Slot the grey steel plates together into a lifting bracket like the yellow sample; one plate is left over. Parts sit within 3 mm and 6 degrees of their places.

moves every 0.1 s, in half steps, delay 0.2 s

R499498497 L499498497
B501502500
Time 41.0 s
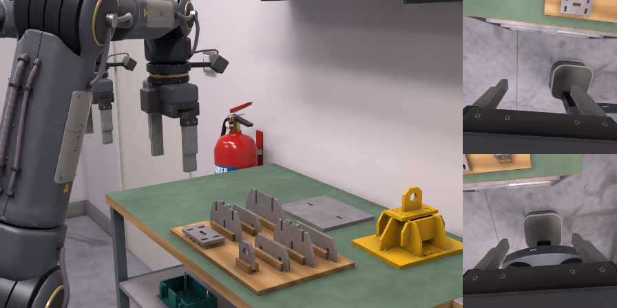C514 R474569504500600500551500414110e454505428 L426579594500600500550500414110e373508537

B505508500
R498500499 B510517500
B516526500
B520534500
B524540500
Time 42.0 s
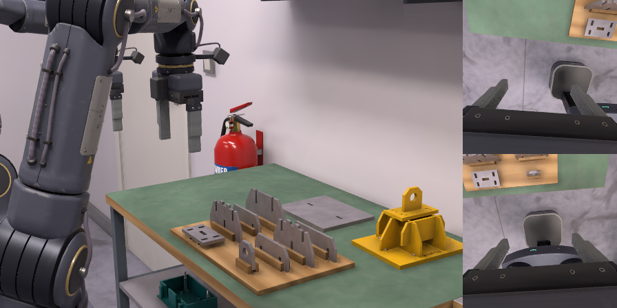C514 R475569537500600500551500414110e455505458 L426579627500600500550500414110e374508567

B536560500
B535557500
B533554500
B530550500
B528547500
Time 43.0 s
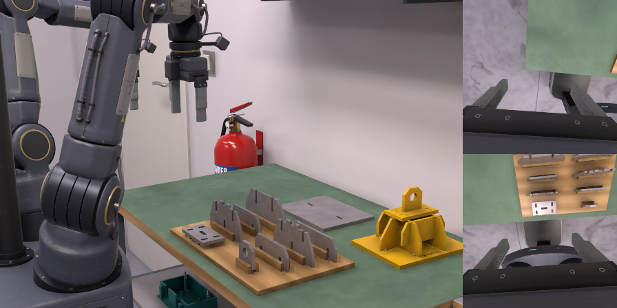C514 R475569600500600500551500414110e455505522 L427579690500600500550500414110e374508631

hold
hold
hold
hold
B500500499
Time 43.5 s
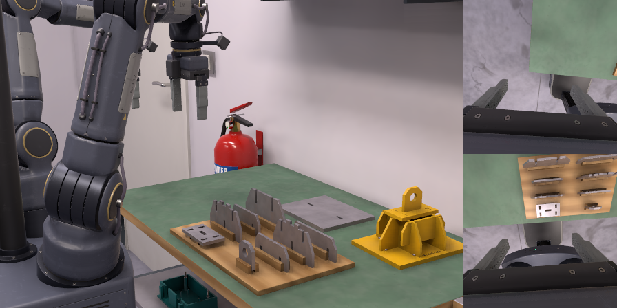C514 R475569603500600500551500414110e455505528 L427579693500600500550500414110e374508636

B500500492
B500500482
B500500470
B500500459
B500500449
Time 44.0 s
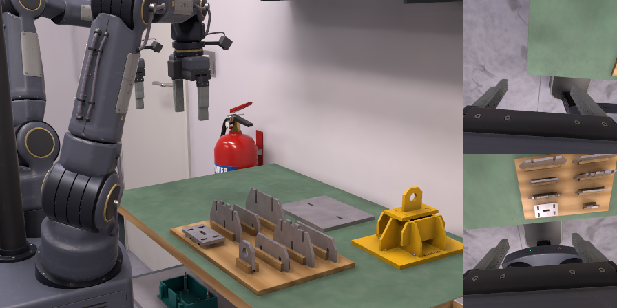C514 R477569601500600500547500412110e455505526 L432579692500600500547500412110e377508637

B500500441
B500500435
B500500428
B500500424
B500500421
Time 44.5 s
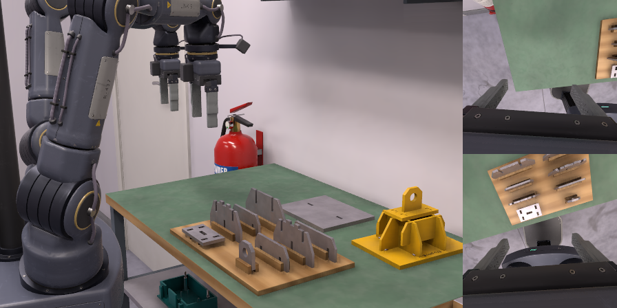C514 R485569582500600500528500404110e448505515 L461579681500600500527500404110e393508639

B500500421
B500500424
B500500427
B500500432
B500500438
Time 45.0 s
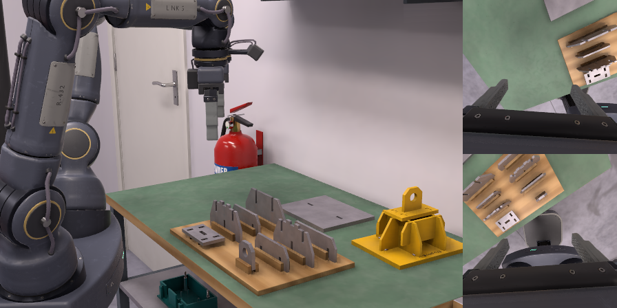C514 R489569555500600500498500400110e434505501 L495579657500600500498500400110e418508636

B500500445
L497498498 B500500454
B500500465
B500500476
B500500488
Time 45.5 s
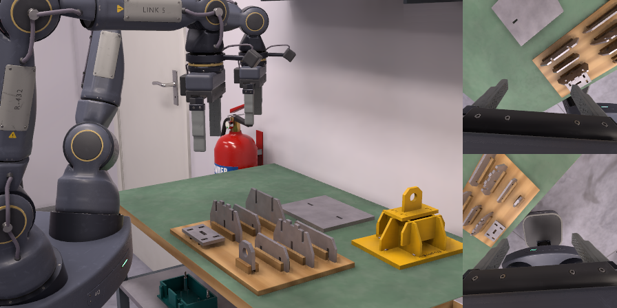C514 R487569535500600500478500402110e422505494 L513579634500600500478500402110e435508629

hold
hold
hold
hold
hold
hold
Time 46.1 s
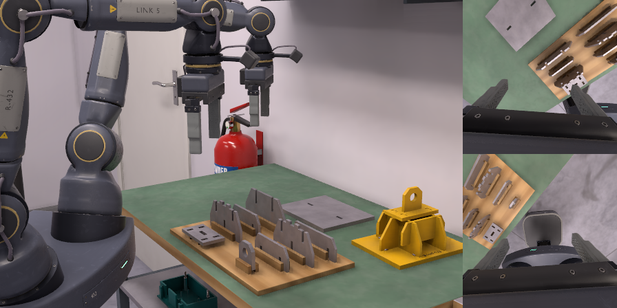C514 R487569532500600500475500403110e419505493 L516579630500600500475500403110e438508627

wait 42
R496498491500498500500 L498504496500506500460
R495498482500494500500 L498512492500514500460
R492500476500492500500 L497518489500520500460
R491500473500490500500 L497520486500522500500
R491500469500488500500 L497524486501526498500
R492500464500486500500 L498528485501530498460
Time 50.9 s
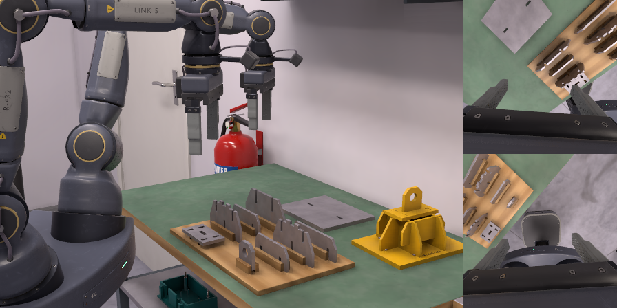C514 R486569530500600500478500402110e418505491 L516581629499600500466500406109e439508627

R489498460501486498500 L498528485500532500460
R489498460500486500500 L499530483500534500464
R489498460500486500500 L499530483500534500500
R488500459500484500500 L499530483500534500500
R489500460498486499500 L499530483500532500500
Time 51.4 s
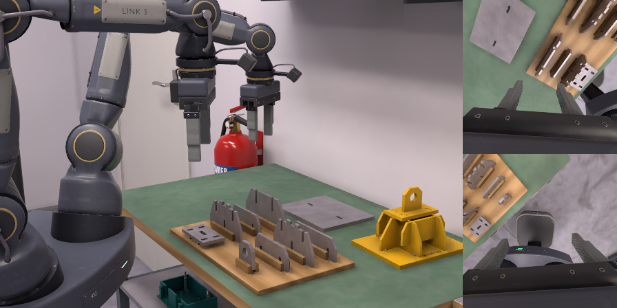C514 R484569520500600500491500400110e414505486 L516589625500600500441500419051e441508627

R490500463498486499500 L496528483500530500500
R492500467500488500500 L497526486498528499500
R492500471500490500500 L499522487499526497500
R493498477500490500500 L497518489501520498500
R494498480500492500500 L496514491500516500500
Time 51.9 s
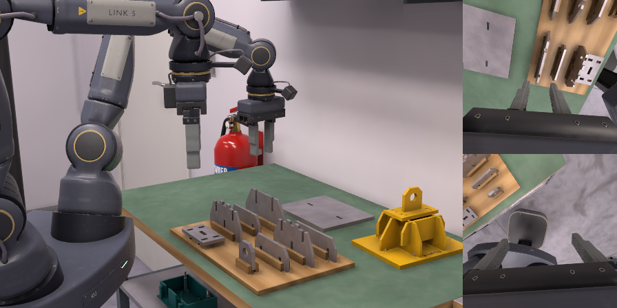C514 R482570510500600500504500400110e409505482 L516597621500600500420500440034e444509627

hold
L498500499500502500500
hold
hold
hold
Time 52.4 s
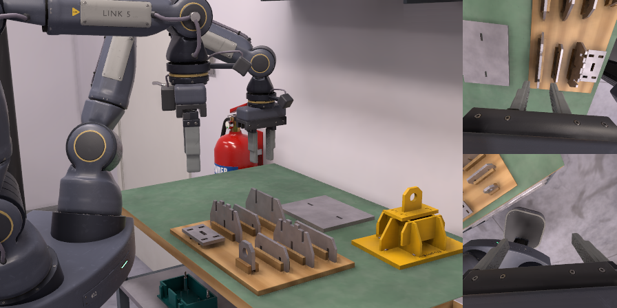C514 R482569506500600500509500400110e408505481 L516601619500600500414500449034e445509627

hold
R495498497 L497498498
L497496498
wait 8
L499512497500500500492
L500526496
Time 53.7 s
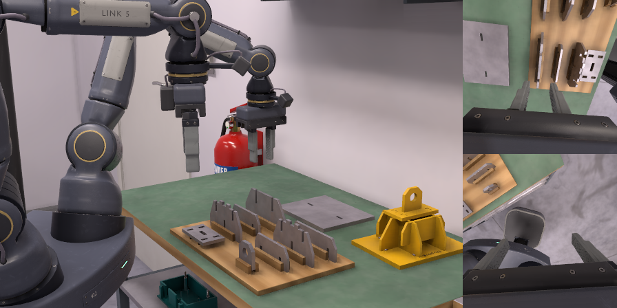C514 R481569506500600500509500400110e407505481 L516600619500600500414500449034e445509627

L500536496
L501544494
L501552494
L500558496500502500500
L499558497
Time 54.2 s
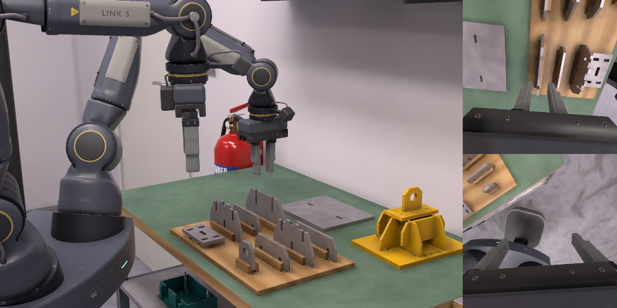C514 R481569506500600500509500400110e407505481 L517609618500600500414500449026e449511626

L499558497
L499552497
L498548499
L498540499
L498530499
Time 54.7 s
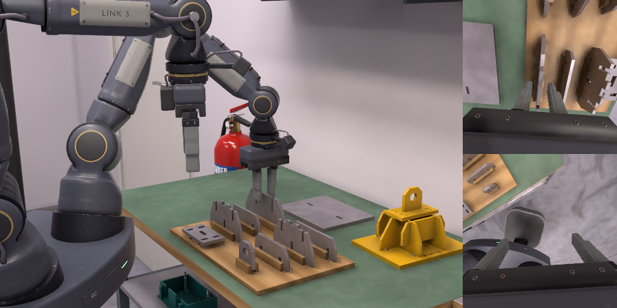C514 R481569506500600500509500400110e407505481 L517625617499600500413500450026e458514626

L497514501
L497502501
R496498500
hold
hold
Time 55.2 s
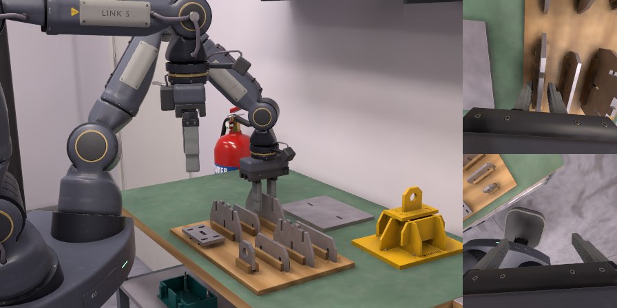C514 R481569506500600500509500400110e407505481 L517631617500600500413500450026e462517626

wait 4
L498498499501500498487
L500498500
L499498502500500500500
L499500502
hold
hold
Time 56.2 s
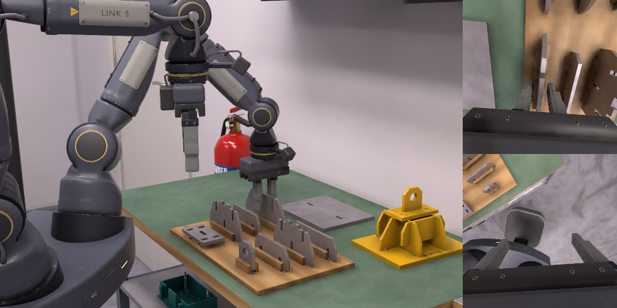C514 R481569506500600500509500400110e407505481 L518630617500600500413500450018e462517626

L498498499500500500487
hold
hold
hold
hold
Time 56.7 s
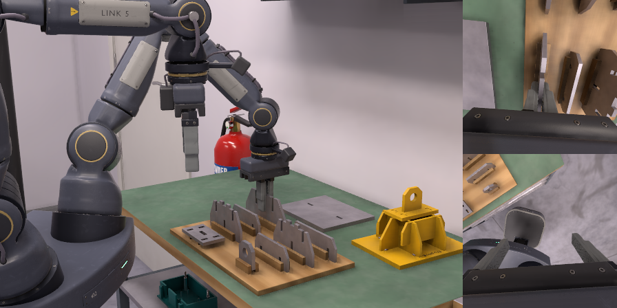C514 R481569506500600500509500400110e407505481 L518631617500600500413500450006e463517626

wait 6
L498490499
L498482499
L498472499
L498468499
L498462499
L500460500
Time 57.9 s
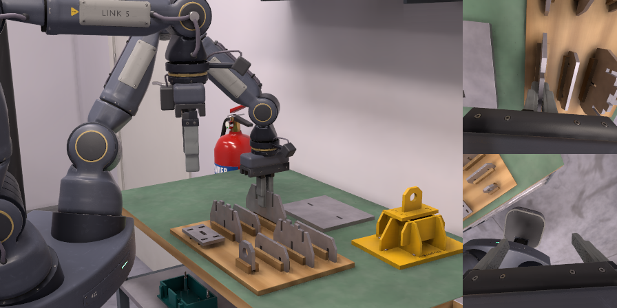C514 R481569506500600500509500400110e407505481 L518627617500600500413500450006e461516626

L503458502
L508462505
L520468510
L530476516
L536486522
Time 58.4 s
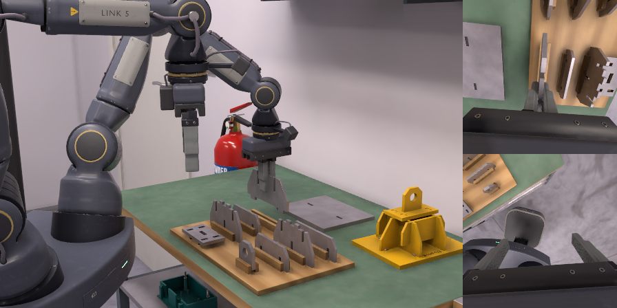C514 R481569506500600500509500400110e407505481 L519618618500600500413500450006e456513626

L539492524
L541496525
L542496524
L542496527
L541494525
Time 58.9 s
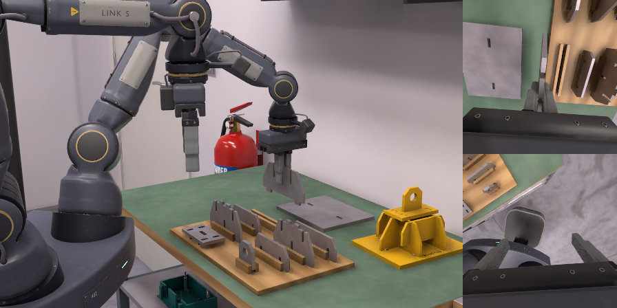C514 R481569506500600500509500400110e407505481 L530616625500600500413500450006e462517627

L542494527501502498500
L543496525
L543496525
L543494525
L541494525
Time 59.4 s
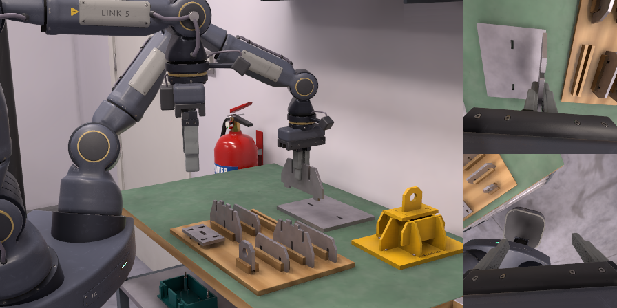C514 R481569506500600500509500400110e407505481 L542616632500600500413500451006e470523628

L539496524
L538502522
L535508520
L524516515
L515524510
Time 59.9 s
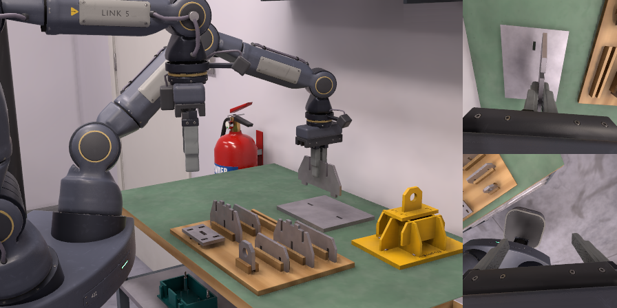C514 R481569506500600500509500400110e407505481 L554617639500600500413500451006e479531629

L507528504
L502528501
L498526499
L498522499
L497518498
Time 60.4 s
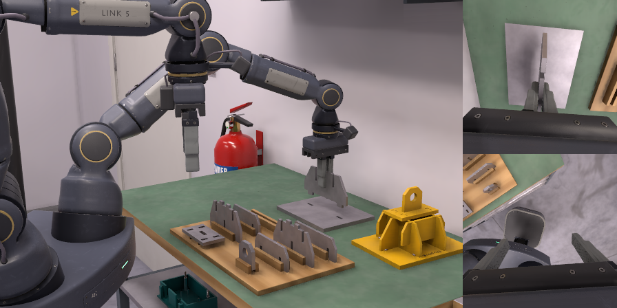C514 R481569506500600500509500400110e407505481 L557625641500600501413500451006e484538630

L497514498
hold
hold
L498494499
hold
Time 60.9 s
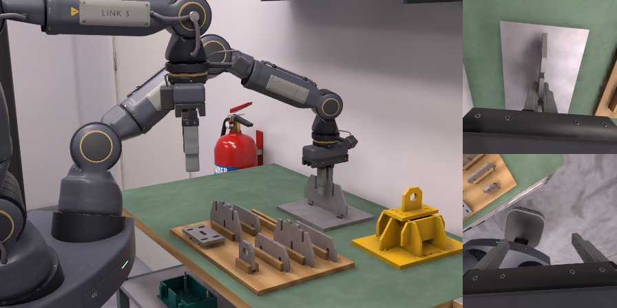C514 R481569506500600500509500400110e407505481 L557630641500600501413500451006e486540630

hold
hold
L497494498
hold
hold
L497496498
hold
L496496500
L496496500
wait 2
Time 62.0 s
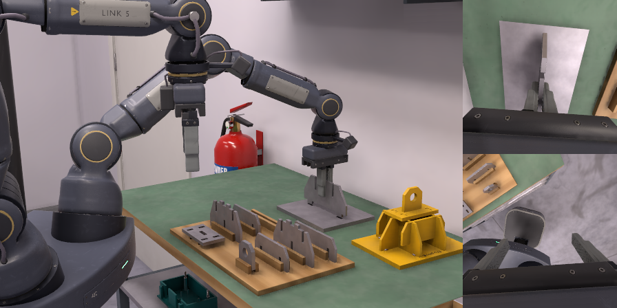C514 R481569506500600500509500400110e407505481 L557630641500600501413500451006e486540630

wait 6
L498496499
hold
L498498499
hold
L497498498
L497498498
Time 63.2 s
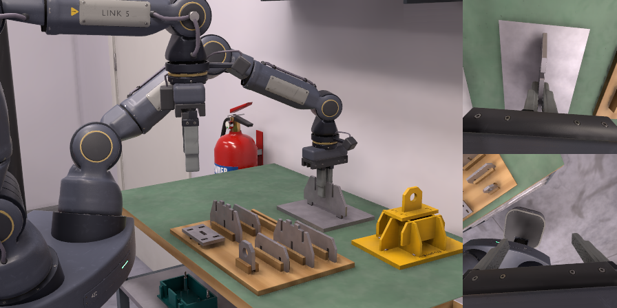C514 R481569506500600500509500400110e407505481 L557631641500600501413500451006e486540630

L497498498
L497500498
L497500498
L498500499
L498500499
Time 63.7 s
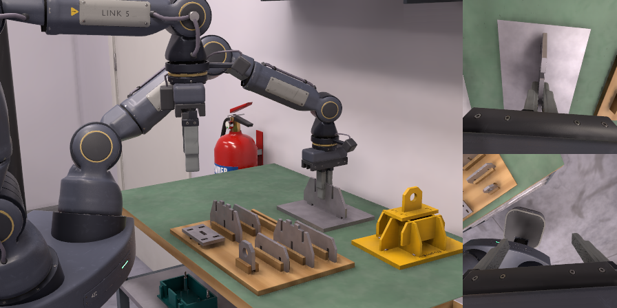C514 R481569506500600500509500400110e407505481 L557632641500600501413500451006e486540630

L498500499
L497500498498502499500
L497500498
L497500498500500500500
hold
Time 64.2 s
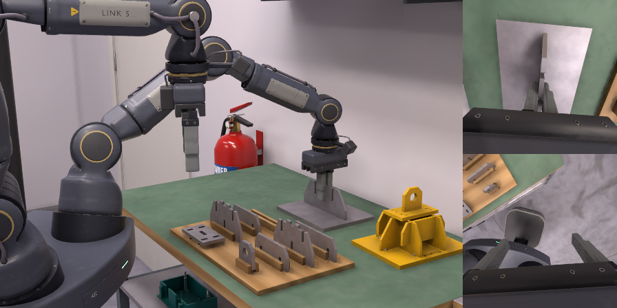C514 R481569506500600500509500400110e407505481 L557633641500600500413500451006e486541631

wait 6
L498494499
hold
hold
hold
L498498499501500498520
hold
L498498499500500500500
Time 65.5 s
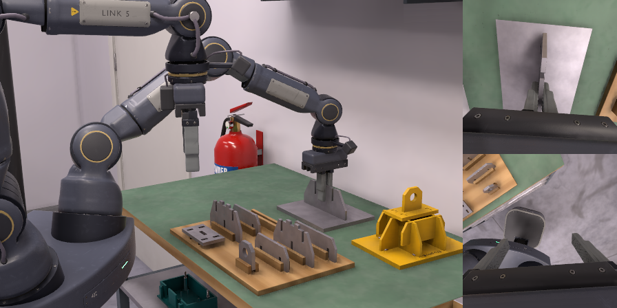C514 R481569506500600500509500400110e407505481 L557633641500600500413500451006e486541631

R498500499
hold
hold
hold
hold
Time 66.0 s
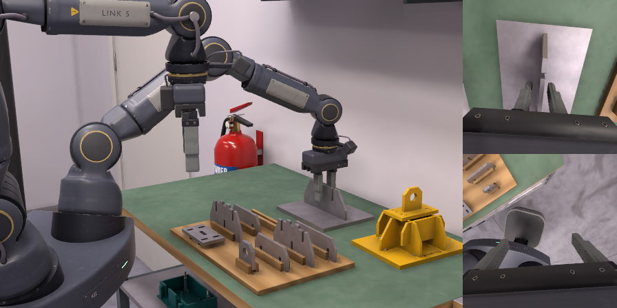C514 R481569506500600500509500400110e407505481 L557633641500600500413500451026e486541631

hold
L497496498
L497490498
L498482499
L498474499
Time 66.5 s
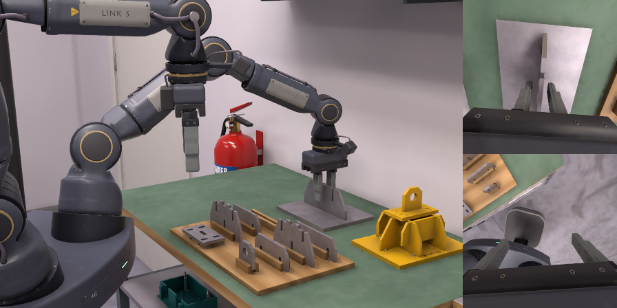C514 R481569506500600500509500400110e407505481 L557633641500600500413500451026e486541631

L497470498
L497466498
L498460499
L498456499
L497454498
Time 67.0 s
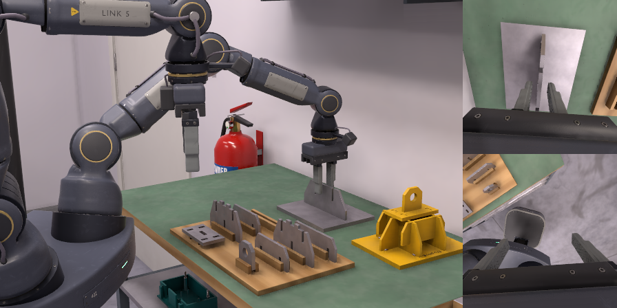C514 R481569506500600500509500400110e407505481 L557627641500600500413500451026e485538630

L488454493
L478456486
L466468479
L456480472
L452490468
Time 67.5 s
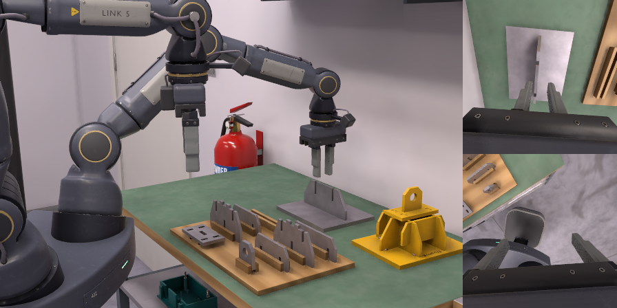C514 R481569506500600500509500400110e407505481 L555616639500600500413501451026e480532629

L449494465
L447496464
L447496464
L447498464
L443498462
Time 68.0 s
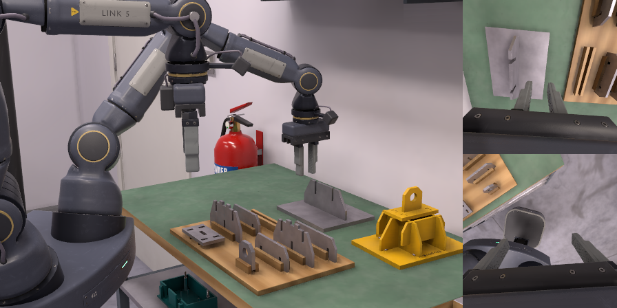C514 R481569506500600500509500400110e407505481 L542613631500600500413501451026e470522628

L443498462
L443498462499498502500
L443498462
L445500463
L443500462500500500500
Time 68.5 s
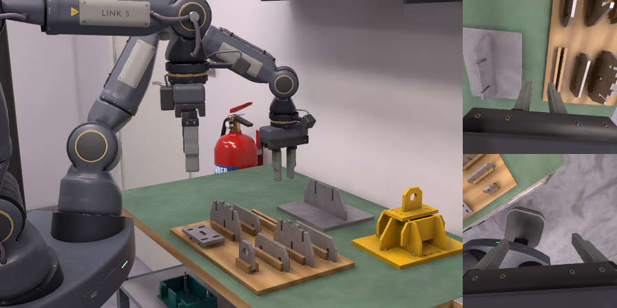C514 R481569506500600500509500400110e407505481 L528613621500600500413500451026e460515626

L445498463
L444498465
L444498465
L447498464
L447500464
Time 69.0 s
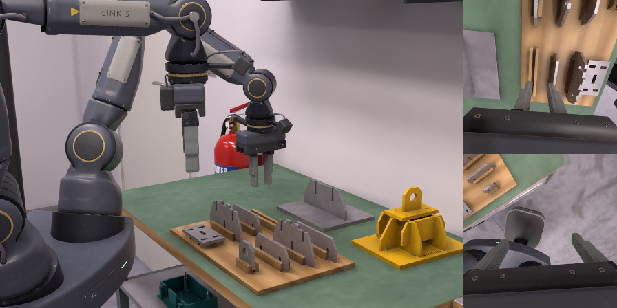C514 R481569506500600500509500400110e407505481 L514613611500600500413500450026e450511625

L449502468
L453506470
L460518473
L469530478
L480538487
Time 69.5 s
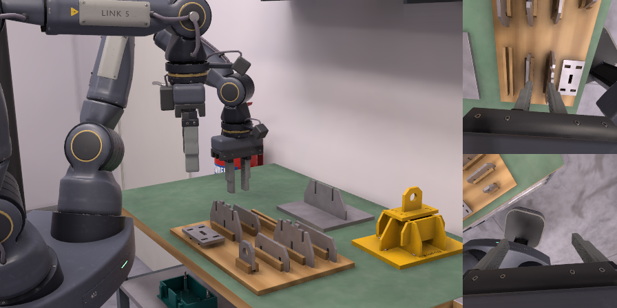C514 R481569506500600500509500400110e407505481 L500614602500600500413500450026e442508625

L489542495
L496542500
L497538501
L499532502
L497528501
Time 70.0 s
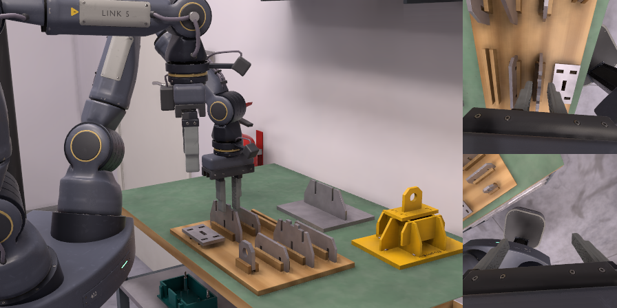C514 R481569506500600500509500400110e407505481 L496624599500600500413500450026e448509624

L497524501500498500500
L497522501
L498512499
hold
hold
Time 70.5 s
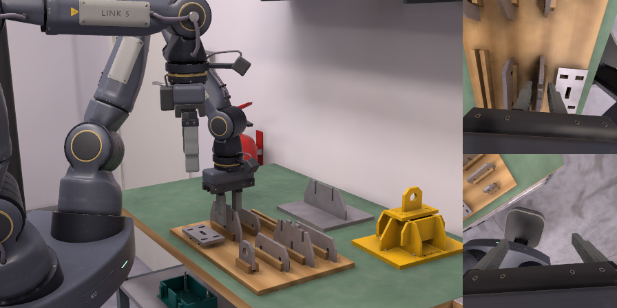C514 R481569506500600500509500400110e407505481 L496632599500600500414500450026e455512623

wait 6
L499498502500500500487
L501498503500500500474
L500500500
L498500499
hold
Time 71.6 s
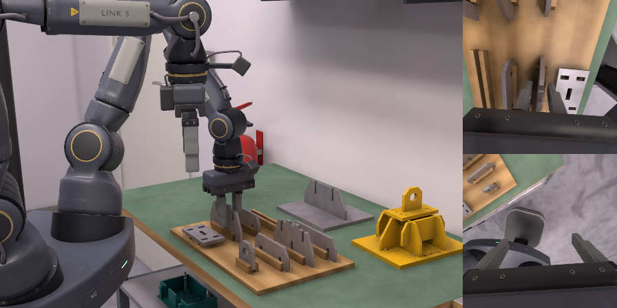C514 R481569506500600500509500400110e407505481 L496633599500600500414500450019e455512623

hold
hold
hold
hold
L497500501
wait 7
L499490502
L497480501
L498470499
